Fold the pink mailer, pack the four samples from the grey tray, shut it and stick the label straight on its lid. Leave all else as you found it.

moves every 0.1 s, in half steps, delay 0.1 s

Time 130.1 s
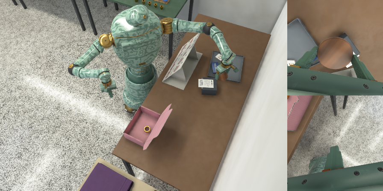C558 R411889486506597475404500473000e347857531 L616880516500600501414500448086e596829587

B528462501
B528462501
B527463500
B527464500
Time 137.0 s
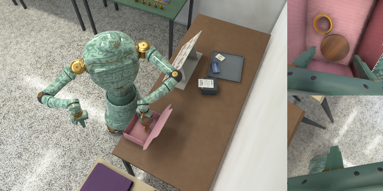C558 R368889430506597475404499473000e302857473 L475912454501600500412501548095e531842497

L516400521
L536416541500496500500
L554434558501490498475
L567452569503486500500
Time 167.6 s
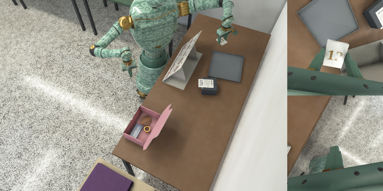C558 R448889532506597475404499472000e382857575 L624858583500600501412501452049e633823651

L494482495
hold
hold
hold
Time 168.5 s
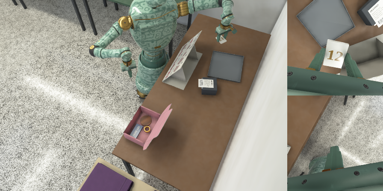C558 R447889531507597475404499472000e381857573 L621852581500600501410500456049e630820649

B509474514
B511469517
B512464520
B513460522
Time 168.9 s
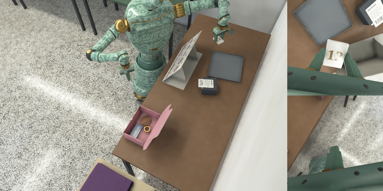C558 R443889521508597476406499467000e373857558 L614852580500600501412501452049e618820647

B515456524
B517451527
B518447529
B520444531
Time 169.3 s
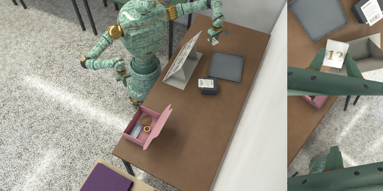C558 R437889506510597476408499460000e364857536 L603852577500600501416501445049e602820645

B521440533
B522438534
B523435536
B524433537
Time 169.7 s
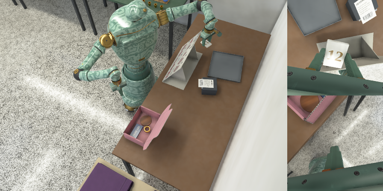C558 R431889488512597477412499452000e357857515 L591852573500600501421501438049e586820641

B524432538
B525430539
B525429539
B526428540
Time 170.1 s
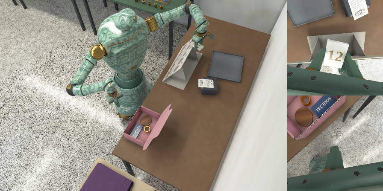C558 R426889464514597479418499443000e350857483 L575852566500600501429501430049e563820633

B526428540
B526428540
B525430539
B525431538
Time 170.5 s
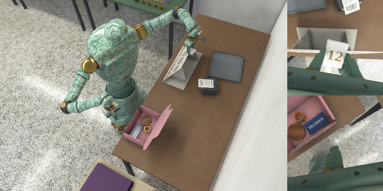C558 R424889438517597481425499434000e346857448 L560852557500600501437501422049e540820622

B524432537
B524433537
B523436535
B521439534
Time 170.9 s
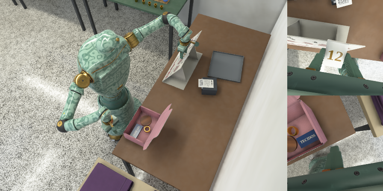C558 R425889413519597483433499426000e346857414 L547852547500600501447501416049e519820609

B520442533
B519445531
B518449528
B517452526
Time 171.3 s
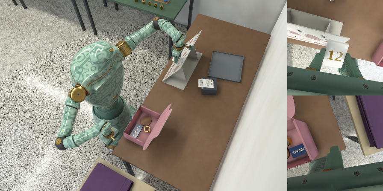C558 R428889392520597485441500419000e349857386 L536852537500600501455501411049e503820597

B515456524
B513461521
B512465519
B510470516
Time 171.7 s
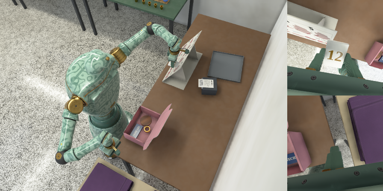C558 R431889377521597486447500415000e353857364 L529852529500600501461501408049e491820586

B508476514
B506481511
B505486507
B503492504
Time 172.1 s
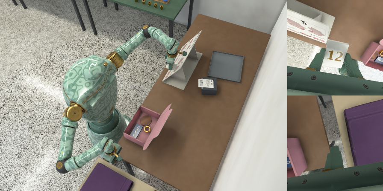C558 R434889368522597487450500413000e357857352 L525852524500600501465501406049e485820579

hold
hold
hold
hold
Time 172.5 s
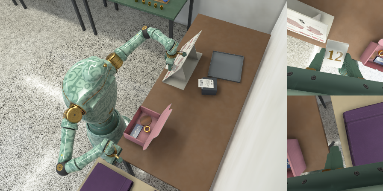C558 R434889366522597487451499413000e357857350 L524852523500600501466501406049e484820578

L493500495
L467508471500502500500
L438518444500504500500
L425522429500504500500
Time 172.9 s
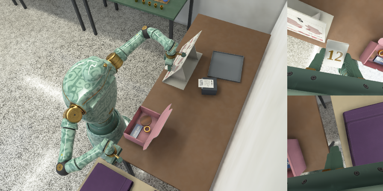C558 R434889366522597487451499413000e357857350 L522853521500600501466501406049e484820578

L423522427500504500500
L421524429498504502500
L423526429498504502500
L428528423498504502500
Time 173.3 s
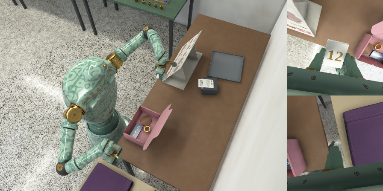C558 R434889366522597487451499413000e357857350 L504859504500600501463501407049e488817571

L434530418498504502500
L441532413498504500500
L449532410498504500500
L457534408498504500500
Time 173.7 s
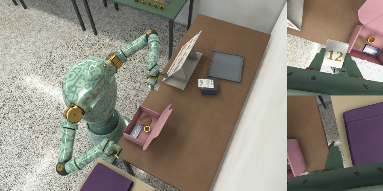C558 R434889366522597487451499413000e357857350 L492865489500600501460501408049e493814560

L461536405498504500500
L465538403498504500500
L465536403498504500500
L465536405498506500500
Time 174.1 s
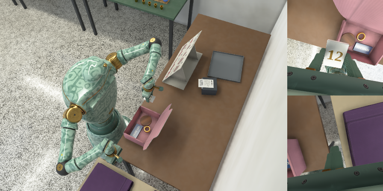C558 R434889366522597487451499413000e357857350 L484872469500600502458502409049e498813539

L467536403
L467538403496504500500
L465540405496504500500e488532401
L467542407498504500500e482538401
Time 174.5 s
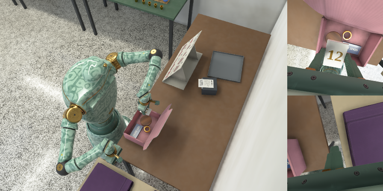C558 R434889366522597487451499413000e357857350 L477880449500600502455501411049e498816516

L469548407498504498500
L476560414498504498500
L483566425498504500500
L491562445
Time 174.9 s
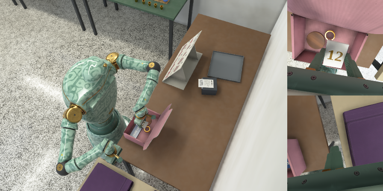C558 R434889366522597487451499413000e357857350 L470891430500600502452501412049e493824496

L497550464
L498528484
L500510496
hold
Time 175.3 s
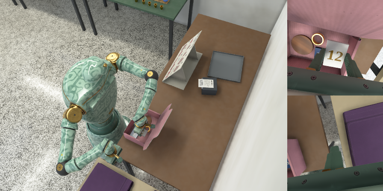C558 R434889366522597487451499413000e357857350 L469901421499600501452501413049e490832488

hold
L500542500
L500584500500500498500
L498596500
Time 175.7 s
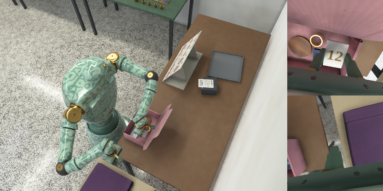C558 R434889366522597487451499413000e357857350 L469907421499600501451501413049e490834488

L500582502
L500562502
L498542502
L498526500
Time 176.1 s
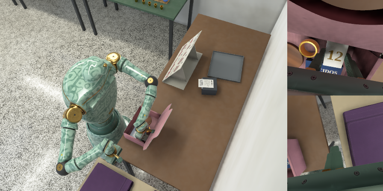C558 R434889366522597487451499413000e357857350 L469923422500600501451501413049e489846487

L500514500
hold
L498502502500500500514
L498500502500500500509
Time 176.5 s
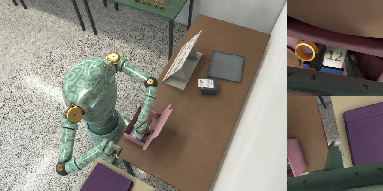C558 R434889366522597487451499413000e357857350 L469926421500600501452501413054e488848486

hold
L500498500
hold
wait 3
E492500
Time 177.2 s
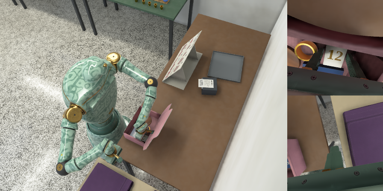C558 R434889366522597487451499413000e357857350 L469926422500600501452501413058e488849486

E469500
E441500
E424500
E430500
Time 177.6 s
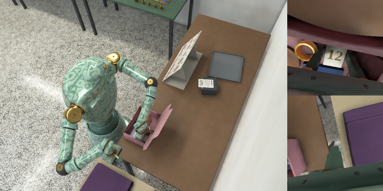C558 R434889366522597487451499413000e357857350 L469926422500600501452501413058e488849486

E455500
hold
hold
hold
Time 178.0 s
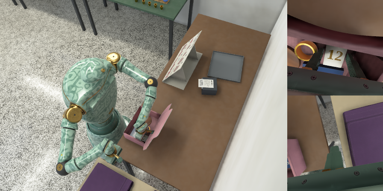C558 R434889366522597487451499413000e357857350 L469926422500600501452501413058e488849486

hold
hold
hold
R518494505505486497500 L498476501
R536488510513472494500 L499450503
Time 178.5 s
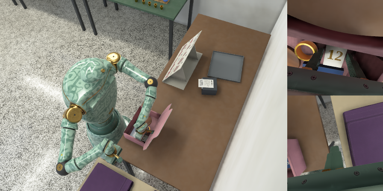C558 R435889366522597488452500412000e357857350 L469926422500600501452501413058e488849486

R543484511516466492500 L500430500
R541484512515464490500 L498420501
R540484510514464491500 L500414504
R541484512514466491500 L503416512
